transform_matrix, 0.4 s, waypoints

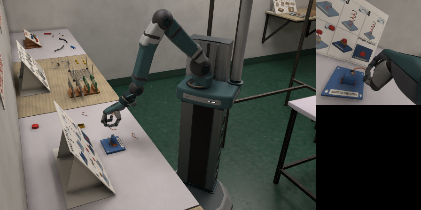R 459 -322 86, 30 4 -95, 50 -86 13, 0, tips 18 39 106, 19 52 107, 7 45 63. Base. Camera 1541 435 916, -80 -37 -47, -42 91 2
matrix: 0.812 0.499 0.302 0.459 0.514 -0.857 0.037 -0.322 0.277 0.125 -0.953 0.086; gripper: 0.000; thumb: 0.018 0.039 0.106; index: 0.019 0.052 0.107; middle: 0.007 0.045 0.063
base: 0.000 0.000 0.000

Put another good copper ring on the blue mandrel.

matrix: 0.798 0.491 0.351 0.478 0.508 -0.860 0.046 -0.311 0.325 0.141 -0.935 0.074; thumb: 0.019 0.048 0.101; index: 0.021 0.043 0.101
base: 0.000 0.000 -0.001
